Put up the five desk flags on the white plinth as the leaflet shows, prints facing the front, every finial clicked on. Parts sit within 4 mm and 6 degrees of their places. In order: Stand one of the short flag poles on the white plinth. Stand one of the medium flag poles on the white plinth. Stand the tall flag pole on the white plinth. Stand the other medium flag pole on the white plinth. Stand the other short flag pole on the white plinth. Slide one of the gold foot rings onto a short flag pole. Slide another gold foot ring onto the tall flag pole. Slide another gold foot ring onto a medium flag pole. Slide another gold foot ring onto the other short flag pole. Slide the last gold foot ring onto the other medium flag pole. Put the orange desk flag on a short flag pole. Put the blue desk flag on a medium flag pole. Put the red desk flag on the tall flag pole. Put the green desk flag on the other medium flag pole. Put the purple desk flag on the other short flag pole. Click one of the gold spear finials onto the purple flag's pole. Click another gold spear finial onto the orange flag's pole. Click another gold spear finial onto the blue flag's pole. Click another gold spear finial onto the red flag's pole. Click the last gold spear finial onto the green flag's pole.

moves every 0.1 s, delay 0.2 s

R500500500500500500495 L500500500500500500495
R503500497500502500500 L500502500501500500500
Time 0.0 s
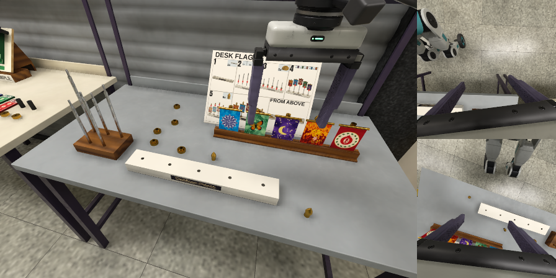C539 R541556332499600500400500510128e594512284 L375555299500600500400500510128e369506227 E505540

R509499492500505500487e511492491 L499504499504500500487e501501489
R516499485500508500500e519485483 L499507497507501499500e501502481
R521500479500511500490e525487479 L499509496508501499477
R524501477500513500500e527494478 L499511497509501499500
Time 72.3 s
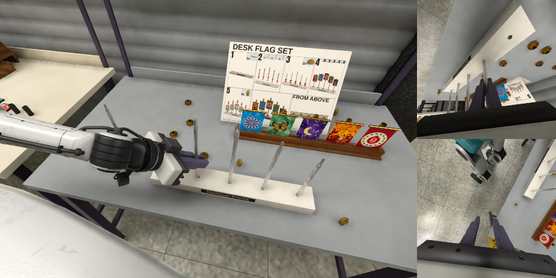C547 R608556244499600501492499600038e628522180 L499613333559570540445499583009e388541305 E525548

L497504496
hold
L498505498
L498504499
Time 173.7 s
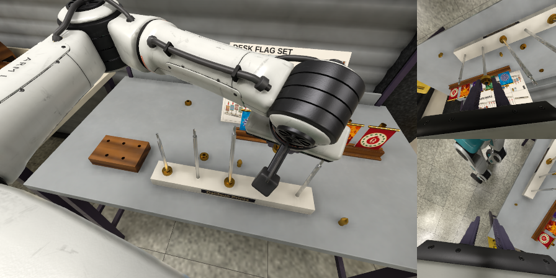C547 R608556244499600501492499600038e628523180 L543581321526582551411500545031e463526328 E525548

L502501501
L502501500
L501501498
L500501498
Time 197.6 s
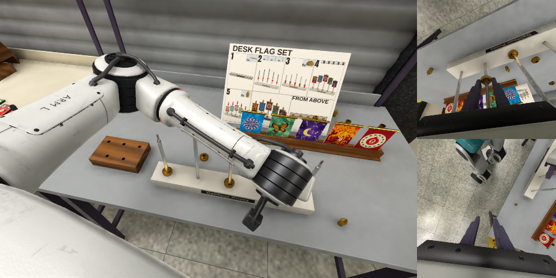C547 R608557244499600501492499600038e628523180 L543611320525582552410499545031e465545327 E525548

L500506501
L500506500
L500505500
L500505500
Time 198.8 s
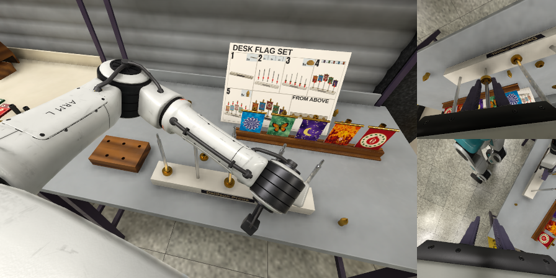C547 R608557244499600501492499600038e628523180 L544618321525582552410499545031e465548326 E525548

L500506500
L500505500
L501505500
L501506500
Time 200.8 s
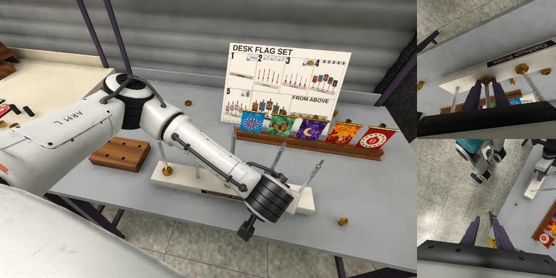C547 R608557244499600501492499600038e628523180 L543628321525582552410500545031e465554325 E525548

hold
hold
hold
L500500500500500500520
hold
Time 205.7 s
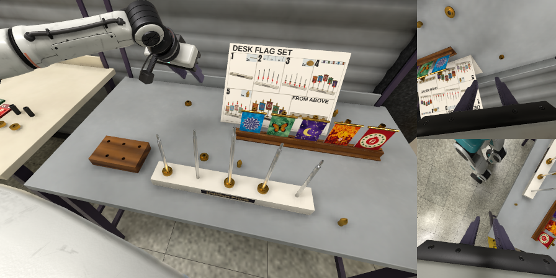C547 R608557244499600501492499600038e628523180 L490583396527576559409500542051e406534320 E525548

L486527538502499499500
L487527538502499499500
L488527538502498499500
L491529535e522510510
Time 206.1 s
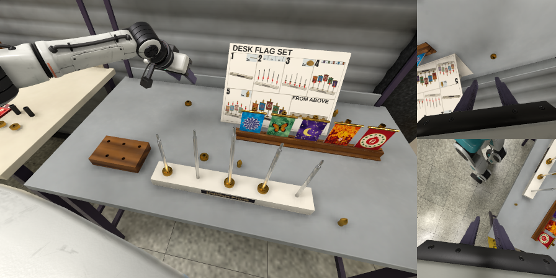C547 R608557244499600501492499600038e628523180 L483595414527574562408500540051e408540321 E525548

L496533531
L500536528
L503539522501500500500
L504537512
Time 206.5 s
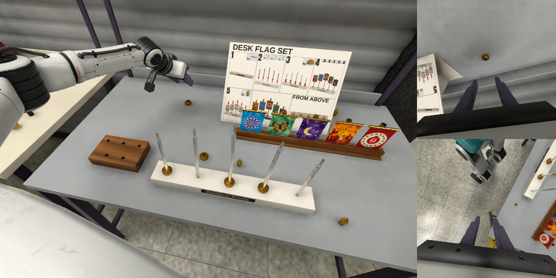C547 R608556244499600501492499600038e628523180 L479608429527573563408501539051e418544325 E525548

L503534503
L502527500
L501521500
L500514501
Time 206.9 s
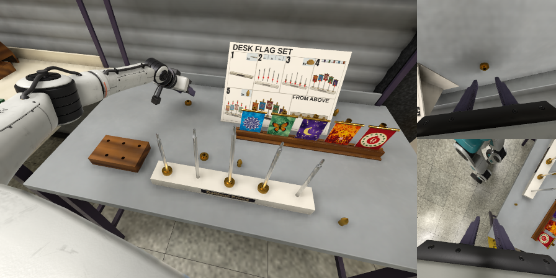C547 R608556244499600501492499600038e628523180 L480624433527573563408500539051e429553326 E525548

L500508501
L500503500
hold
hold
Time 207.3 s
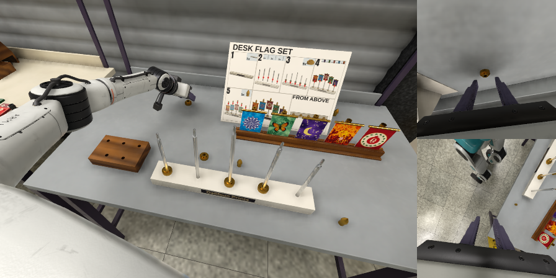C547 R608556244499600501492499600038e628523180 L480630434527572564408500539051e433557326 E525548

hold
L500506501500499500500
L501512501
L501513500
L500509501
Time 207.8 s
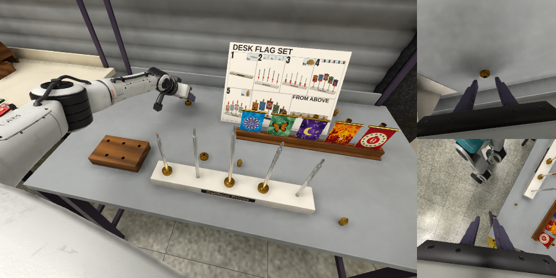C547 R608556244499600501492499600038e628523180 L480631434526572564407500538051e433558326 E525548

L500506501
L501503500
L500501500
hold
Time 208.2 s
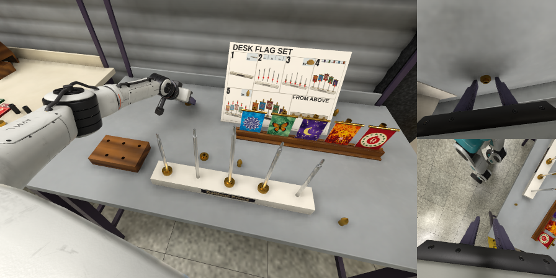C547 R608556244499600501492499600038e628523180 L480635434526572564407500538051e437560325 E525548

hold
hold
L500500500500500500490
L500501501
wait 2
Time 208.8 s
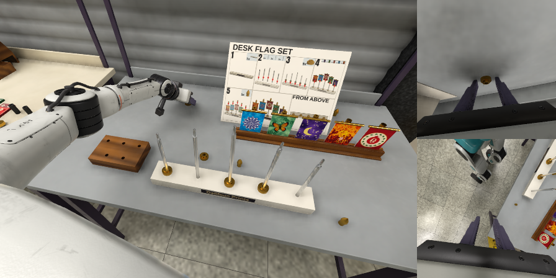C547 R608556244499600501492499600038e628523180 L480636434526572564407500538051e437560325 E525548

hold
hold
L500500500500500500460
hold
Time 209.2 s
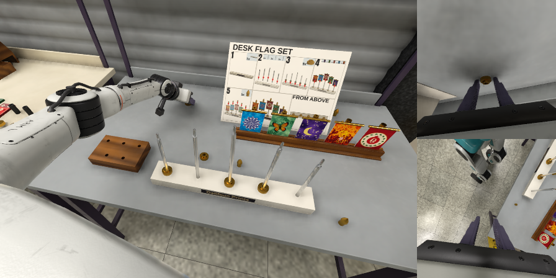C547 R608556244499600501492499600038e628523180 L480636434526572564407500538041e438561325 E525548

hold
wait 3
L500495500
L499488499
L499478500e485484503
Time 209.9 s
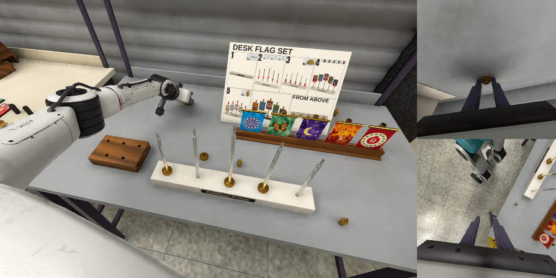C547 R608556244499600501492499600038e628523180 L480636434526572564407500538029e438561325 E525548

L500470499e483480503
L500463491500501500500e471477500
L499458482e462475496
L499458478500502500500e464477494
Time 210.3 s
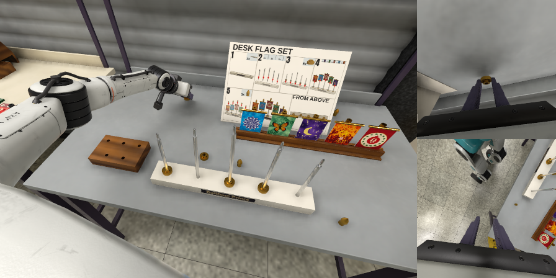C547 R608556244499600501492499600038e628523180 L480627434526572564407500538029e432555326 E525548

L501458478e471479493
L501458478499502499500e474481492
L502457478
L506460474499502500500
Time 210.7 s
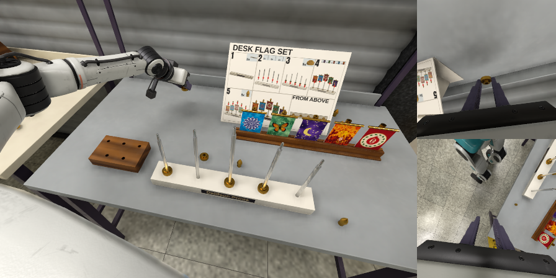C547 R608557244499600501492499600038e628523180 L480609425527572564408499539029e416545324 E525548

L512463470
L517470468500501500500
L521475467500502500500
L524477465
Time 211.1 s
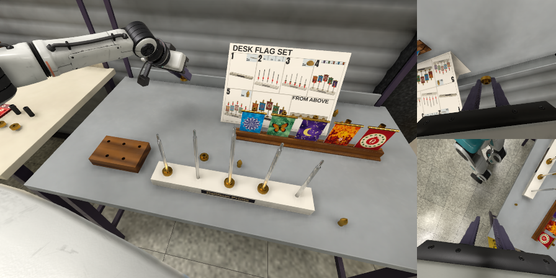C547 R608557244499600501492499600038e628523180 L482591414529572563409500541029e407538320 E525548

L525478464e501490502
L526477465499501500500e505489503
L526477466499502500500e507490504
L527478467e511491506
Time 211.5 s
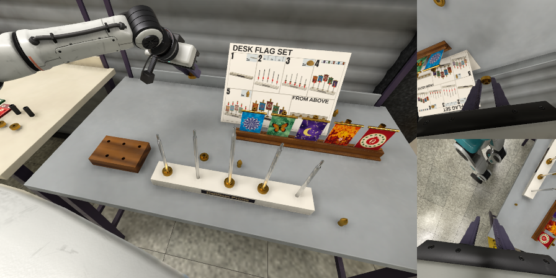C547 R608557244499600501492499600038e628523180 L492580398530572563410500543029e406535320 E525548

L528479467500501500500e514491507
L531482464500502500500e520490509
L533484462e524490510
L533486463e527490510
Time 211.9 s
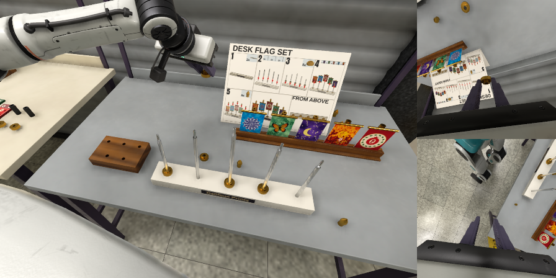C547 R608557244499600501492499600038e628523180 L503570383531572562410500544029e410530322 E525548

L532490464e529492510
L533492467e532491509
L534496468
L536500469
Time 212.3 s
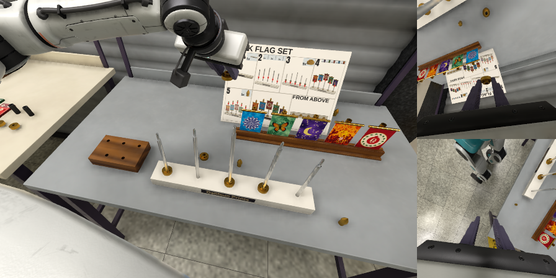C547 R608557244499600501492499600038e628523180 L518564366532572562411500545029e422526326 E525548

L538500469500501500500
L539503469
L539504469e546494499
L536504470e544494496
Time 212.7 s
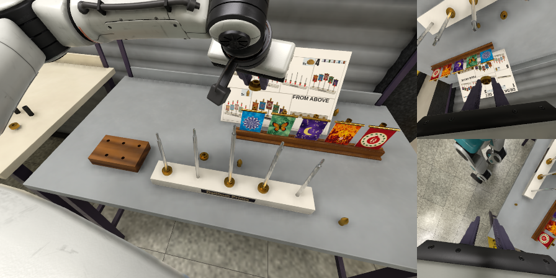C547 R608556244499600501492499600038e628523180 L534562352532572562411500546029e440523329 E525548

L534504470e542497494
L535506469e543500491
L535508468e543501488
L530514467e539505488
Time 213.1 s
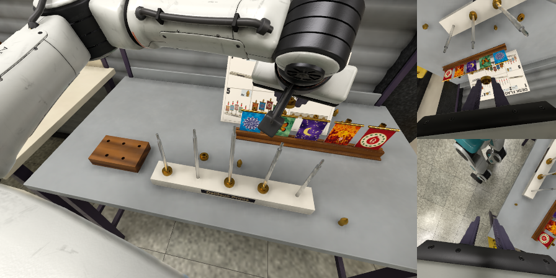C547 R608557244499600501492499600038e628523180 L550565338532572562411500546029e460521328 E525548

L523520467e533508488
L517525467
L513527471
L508523482
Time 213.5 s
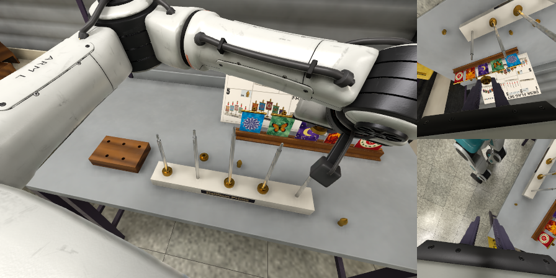C547 R608557244499600501492499600038e628523180 L563571324532572562411500546029e478523322 E525548

L503517494
L501510500
L500506500
L500503500
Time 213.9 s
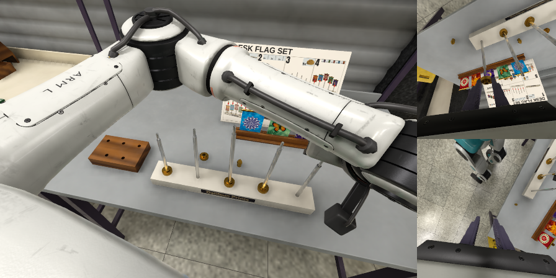C547 R608556244499600501492499600038e628523180 L567580315532572562411500546029e485528319 E525548

hold
hold
L499500500
L499501499
L499502499
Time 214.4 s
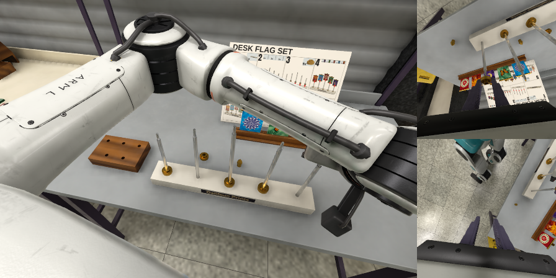C547 R608556244499600501492499600038e628523180 L567582316532572562411500546029e485529319 E525548

L499502499
L499502500
L500503500
L500503500
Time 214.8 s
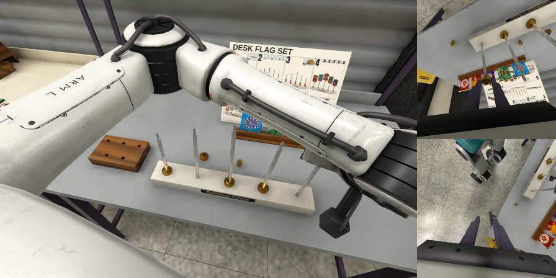C547 R608556244499600501492499600038e628523180 L566583315532572562411500546029e485530319 E525548

L500503500
L500504500
L500505500
L499506500
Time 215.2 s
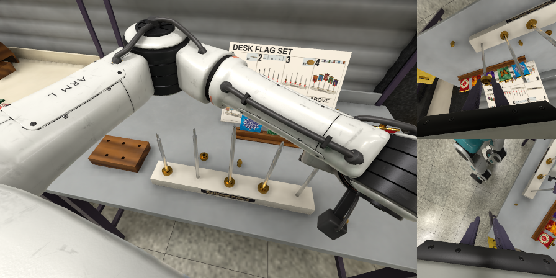C547 R608556244499600501492499600038e628523180 L566584315532572562411500546029e485530319 E525548

L499506500
L500505500
L501504500
L501504500
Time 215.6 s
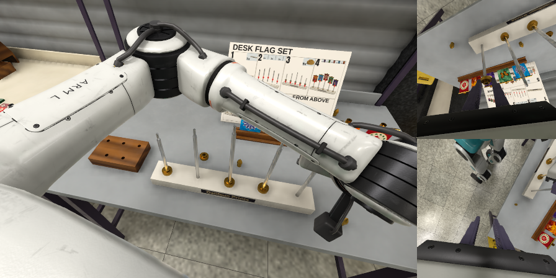C547 R608556244499600501492499600038e628523180 L566587315532572562411500546029e485532319 E525548

L500503500
L500502500
hold
hold
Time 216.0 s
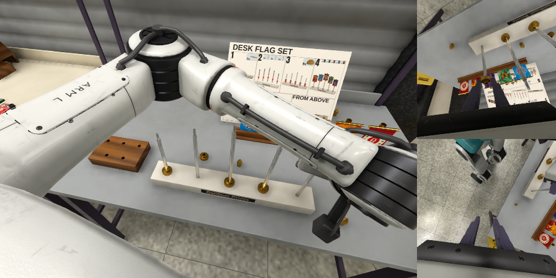C547 R608556244499600501492499600038e628523180 L566588315532572562411500546029e485533319 E525548

hold
L500500499
hold
hold
hold
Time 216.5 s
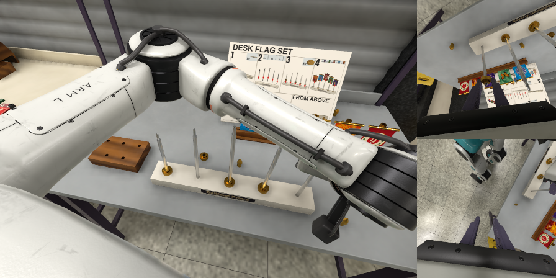C547 R608556244499600501492499600038e628523180 L566589315532572562411500546029e485533319 E525548

hold
L500501500
Le500497500
L500501500
L500501499
L500502499
L501501500
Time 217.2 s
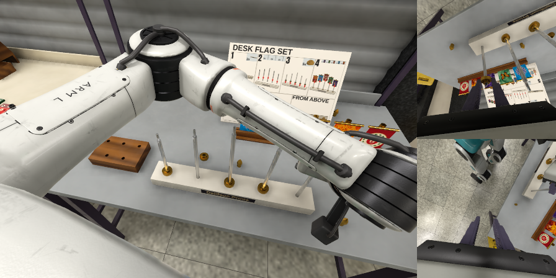C547 R608556244499600501492499600038e628523180 L566589315532572562411500546029e486533319 E525548

hold
L500502500
hold
L500500500
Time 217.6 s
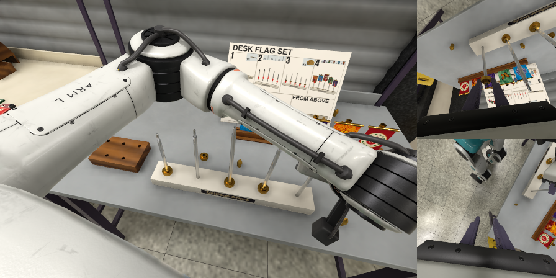C547 R608557244499600501492499600038e628523180 L567590315532572562411500546029e486533319 E525548

hold
hold
hold
hold
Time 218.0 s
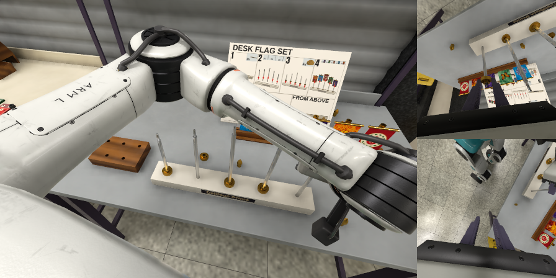C547 R608557244499600501492499600038e628523180 L567590315532572562411500546029e486533318 E525548

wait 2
L499499500
L499498500
L499497501
hold
L500500500
L501501500
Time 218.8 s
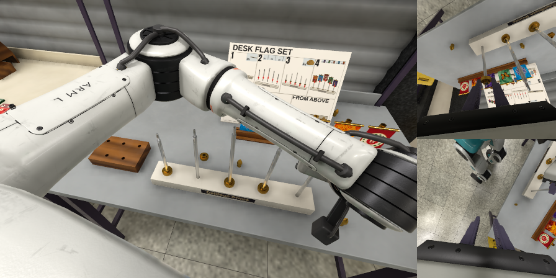C547 R608556244499600501492499600038e628523180 L566589315532572562411500546029e485532319 E525548

L501502500
hold
L500501500
L500501500
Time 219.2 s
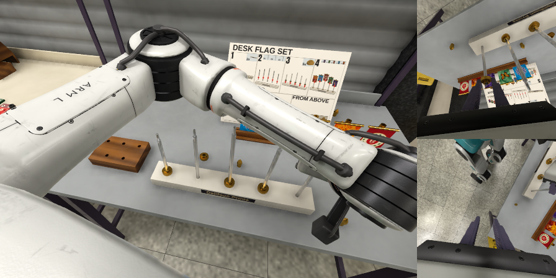C547 R608556244499600501492499600038e628523180 L566589315532572562411500546029e486533319 E525548

hold
L499501500
hold
L500502501
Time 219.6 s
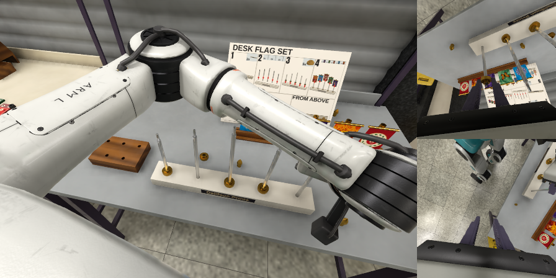C547 R608556244499600501492499600038e628523180 L567590315532572562411500546029e486533319 E525548

hold
L500500500
hold
hold
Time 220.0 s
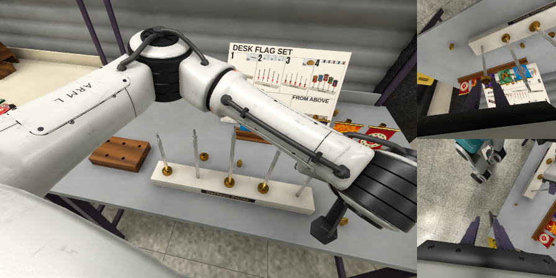C547 R608556244499600501492499600038e628523180 L566590315532572562411500546029e485533319 E525548

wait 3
L500499500
L500498500
L500498500
hold
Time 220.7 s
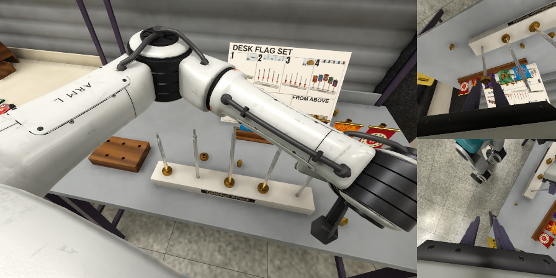C547 R608556244499600501492499600038e628523180 L566589315532572562411500546029e485533319 E525548

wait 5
L500501500
hold
L499501499
L499501499
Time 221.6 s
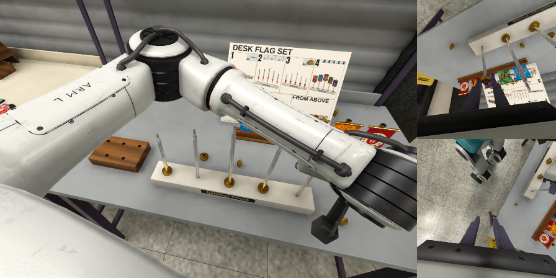C547 R608556244499600501492499600038e628523180 L566589315532572562411500546029e485533319 E525548

L500502500
hold
L500502500
hold
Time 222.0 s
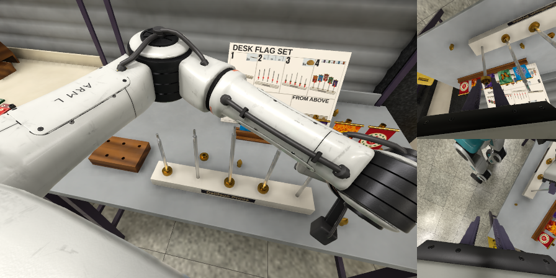C547 R608556244499600501492499600038e628523180 L566590315532572562411500546029e485533319 E525548

L500500500
hold
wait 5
L500499499
L500498499
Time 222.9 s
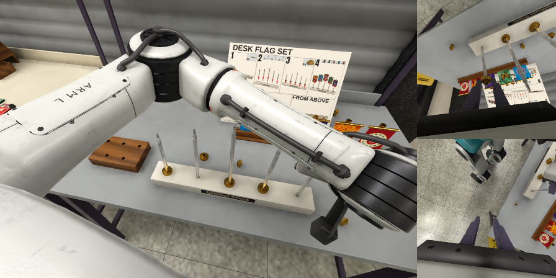C547 R608556244499600501492499600038e628523180 L566590315532572562411500546029e485533319 E525548

L501498500
L501499501
hold
hold
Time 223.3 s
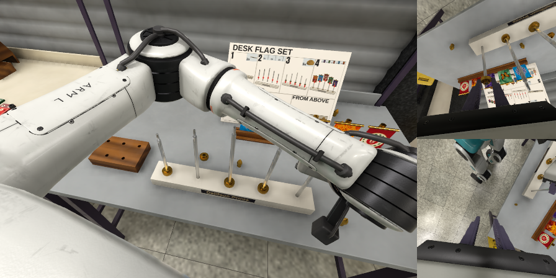C547 R608556244499600501492499600038e628523180 L566589315532572562411500546029e486533319 E525548

hold
L500501500
hold
L500501499
L500501499
L500502500
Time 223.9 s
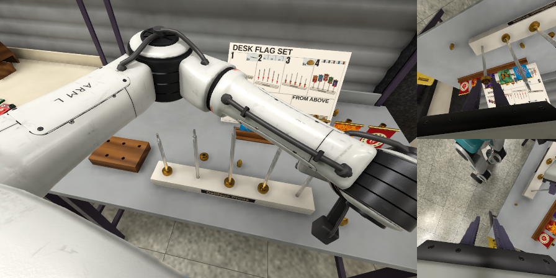C547 R608556244499600501492499600038e628523180 L567589315532572562411500546029e486533319 E525548

hold
L500502501
hold
L500500500
hold
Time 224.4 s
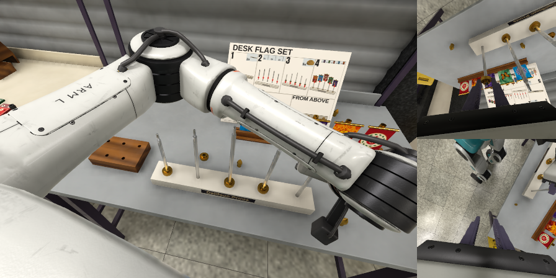C547 R608556244499600501492499600038e628523180 L567590315532572562411500546029e486533319 E525548

hold
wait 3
L501499500
L501497500
hold
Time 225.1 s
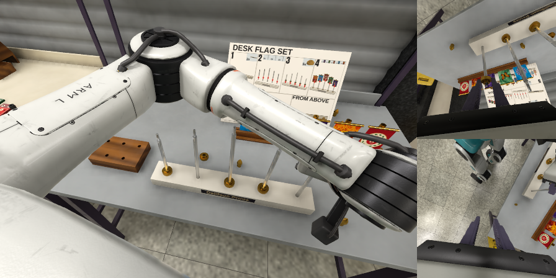C547 R608556244499600501492499600038e628523180 L567590315532572562411500546029e486533319 E525548

L499499500
hold
hold
L500501500
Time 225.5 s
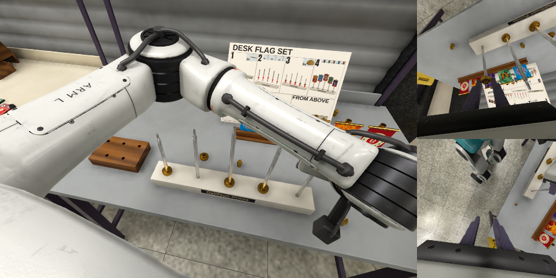C547 R608556244499600501492499600038e628523180 L567589315532572562411500546029e486533319 E525548

hold
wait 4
L500500501
hold
L499500501
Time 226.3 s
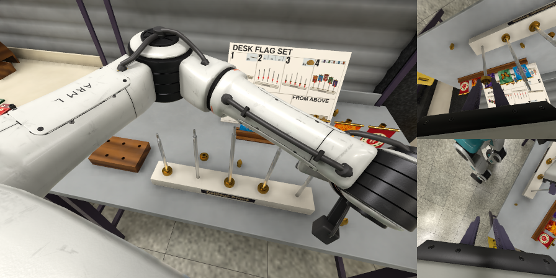C547 R608556244499600501492499600038e628523180 L567589315532572562411500546029e486533319 E525548

hold
L500501500
hold
L500502500
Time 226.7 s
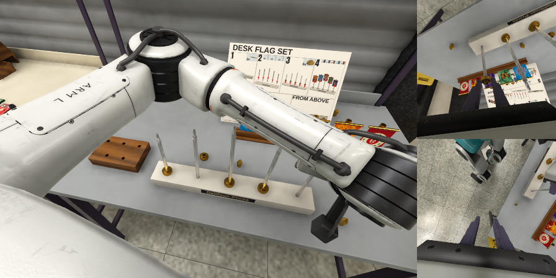C547 R608556244499600501492499600038e628523180 L566589315532572562411500546029e485533319 E525548

hold
L500501500
L500502500
hold
L500500500
hold
